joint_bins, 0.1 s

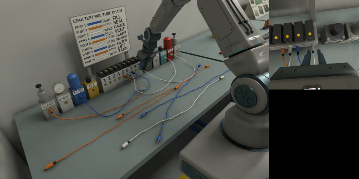R joints 17 37 6 98 3 20 -12, 680 -124 925, 44 -2 -90, -6 -100 0, 23. Torso joints 510. Base. Camera -41 506 1353, 68 -51 -52, -65 -75 -12

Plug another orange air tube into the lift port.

126 122 118 136 130 125 138 52 128 128 128 128
